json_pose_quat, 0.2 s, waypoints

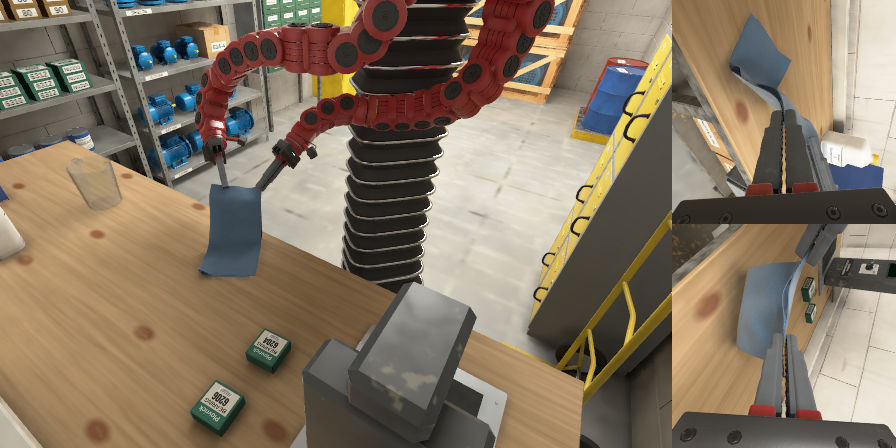R 78 -584 1048, 87 13 -47, 47 6 88, 3. L 102 -484 1051, 47 -70 -54, 30 -45 84, 3. Camera 976 -476 1583, -77 19 -62, 22 98 2
{"right": {"position": [0.078, -0.584, 1.048], "rotation": [0.335, 0.562, 0.648, 0.390], "gripper": 0.003}, "left": {"position": [0.102, -0.484, 1.051], "rotation": [0.458, 0.839, 0.259, 0.141], "gripper": 0.003}}

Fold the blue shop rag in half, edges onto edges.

{"right": {"position": [0.041, -0.576, 1.014], "rotation": [0.316, 0.573, 0.661, 0.367], "gripper": 0.004}, "left": {"position": [0.065, -0.476, 1.015], "rotation": [0.434, 0.852, 0.260, 0.133]}}
